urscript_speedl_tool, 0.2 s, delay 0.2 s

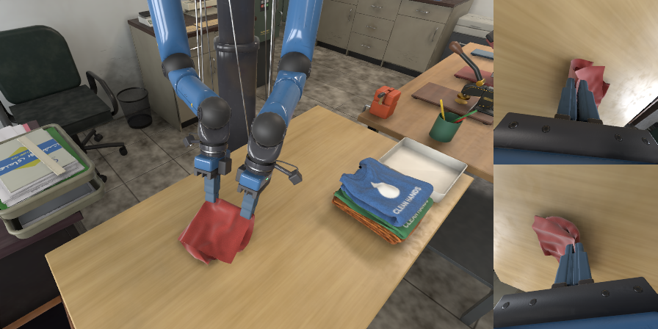R -89 560 504, -7 94 -32, 45 32 84, 2. L 5 562 455, -20 95 -25, -41 -31 -86, 7. Base. Camera 650, 0 66 75, 100 0 0

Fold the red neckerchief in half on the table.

speedl(in_tool([0.010, 0.118, 0.068, -0.22, -0.01, 0.00]), a=5) # right
rq_move(255) # right
speedl(in_tool([0.007, -0.118, 0.064, 0.23, -0.01, 0.00]), a=5) # left
rq_move(242) # left
set_base([0.000, 0.000, 0.00])
